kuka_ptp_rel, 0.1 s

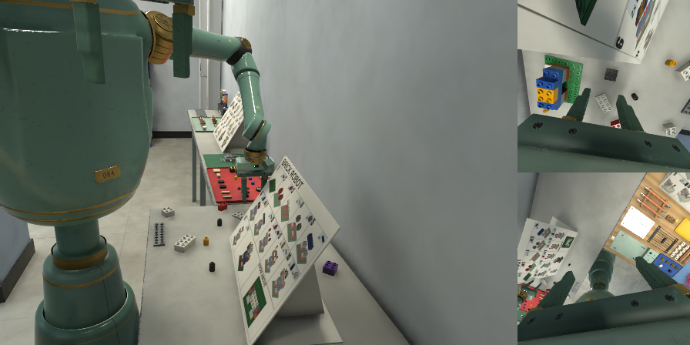R joints 126 30 -105 90 -99 114 -160, 451 -147 528, 0 0 -100, 0 -100 0, 110. L joints 48 88 -97 118 73 -55 14, 227 437 111, 0 1 -100, -69 -72 -1, 48. Torso joints 475. Base. Camera 797 -432 567, -51 79 -34, 83 55 6

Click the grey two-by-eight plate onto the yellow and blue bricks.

L: PTP_REL {A1 -1.89, A2 -0.68, A3 -1.08, A4 3.25, A5 -5.48, A6 -0.89, A7 6.42}
